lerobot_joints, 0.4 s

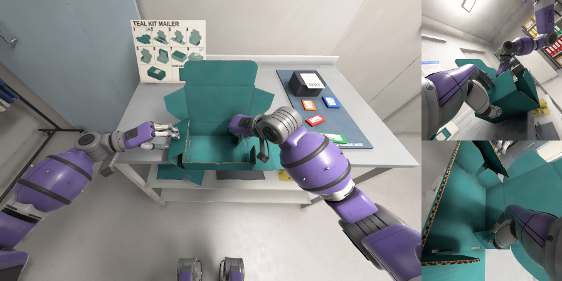R joints 43 30 -32 116 28 -72 -24, 499 -113 873, 36 -24 -90, 53 85 -2, 0, tips 15 39 124, 21 50 126, 5 51 123, -12 51 121. L joints 32 46 -22 94 137 -54 -98, 449 134 905, 27 -72 -64, -17 62 -77, 52, tips 15 -13 125, 23 -80 126, 7 -80 125, -10 -40 66. Torso joints 451. Base. Head 0 54. Camera 150 0 1326, 58 0 -81, 0 -100 0
{"right_j1.pos": 43.3, "right_j2.pos": 30.3, "right_j3.pos": -31.9, "right_j4.pos": 116.5, "right_j5.pos": 28.2, "right_j6.pos": -71.6, "right_j7.pos": -24.1, "right_grip.pos": 0, "right_thumb_x.pos": 15.4, "right_thumb_y.pos": 39.0, "right_thumb_z.pos": 123.9, "right_index_x.pos": 21.0, "right_index_y.pos": 50.3, "right_index_z.pos": 125.6, "right_middle_x.pos": 4.9, "right_middle_y.pos": 50.8, "right_middle_z.pos": 123.4, "right_ring_x.pos": -12.3, "right_ring_y.pos": 50.9, "right_ring_z.pos": 121.1, "left_j1.pos": 31.6, "left_j2.pos": 46.3, "left_j3.pos": -22.1, "left_j4.pos": 93.5, "left_j5.pos": 136.5, "left_j6.pos": -53.8, "left_j7.pos": -97.6, "left_grip.pos": 54, "left_thumb_x.pos": 14.9, "left_thumb_y.pos": -13.1, "left_thumb_z.pos": 124.6, "left_index_x.pos": 23.3, "left_index_y.pos": -80.1, "left_index_z.pos": 125.6, "left_middle_x.pos": 6.7, "left_middle_y.pos": -79.8, "left_middle_z.pos": 125.4, "left_ring_x.pos": -9.8, "left_ring_y.pos": -40.1, "left_ring_z.pos": 65.8, "t1.pos": 451.4, "forward.pos": 0.0, "left.pos": 0.0, "turn_left.pos": 0.0, "pan.pos": 0.0, "tilt.pos": 54.5}

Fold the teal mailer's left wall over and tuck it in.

{"right_j1.pos": 43.3, "right_j2.pos": 30.3, "right_j3.pos": -32.0, "right_j4.pos": 116.0, "right_j5.pos": 28.5, "right_j6.pos": -71.5, "right_j7.pos": -24.2, "right_grip.pos": 0, "right_thumb_x.pos": 20.4, "right_thumb_y.pos": 76.8, "right_thumb_z.pos": 102.0, "right_index_x.pos": 18.2, "right_index_y.pos": 24.3, "right_index_z.pos": 111.7, "right_middle_x.pos": 5.0, "right_middle_y.pos": 40.9, "right_middle_z.pos": 117.7, "right_ring_x.pos": -11.8, "right_ring_y.pos": 47.8, "right_ring_z.pos": 119.1, "left_j1.pos": 36.4, "left_j2.pos": 47.3, "left_j3.pos": -28.9, "left_j4.pos": 99.5, "left_j5.pos": 128.0, "left_j6.pos": -46.7, "left_j7.pos": -88.3, "left_grip.pos": 54, "left_thumb_x.pos": 15.0, "left_thumb_y.pos": -12.9, "left_thumb_z.pos": 125.2, "left_index_x.pos": 24.2, "left_index_y.pos": -79.7, "left_index_z.pos": 124.9, "left_middle_x.pos": 6.6, "left_middle_y.pos": -79.9, "left_middle_z.pos": 125.5, "left_ring_x.pos": -9.8, "left_ring_y.pos": -40.1, "left_ring_z.pos": 65.9, "t1.pos": 451.3, "forward.pos": -0.1, "left.pos": -0.1, "turn_left.pos": 0.0, "pan.pos": 0.2, "tilt.pos": 54.4}
